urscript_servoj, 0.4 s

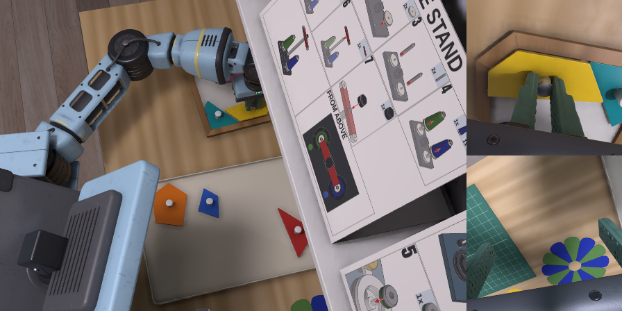R joints 170 32 -85 89 -54 115 -114, 462 -166 286, 0 0 -100, 0 100 0, 110. L joints 142 60 -93 74 94 -100 118, 590 484 41, 0 1 -100, -97 -24 0, 15. Torso joints 200. Base. Camera 453 -277 1399, 6 41 -91, 100 -1 6
servoj([2.9588, 0.5637, -1.4917, 1.5452, -0.9400, 2.0000, -1.9924]) # right
rq_move(0) # right
servoj([2.4776, 1.0504, -1.6219, 1.2869, 1.6330, -1.7413, 2.0549]) # left
rq_move(221) # left
set_torso([0.200])
set_base([0.000, 0.000, 0.0000])

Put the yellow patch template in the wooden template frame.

servoj([2.4679, 1.0532, -1.6208, 1.2901, 1.6312, -1.7320, 2.0549]) # left
rq_move(254) # left
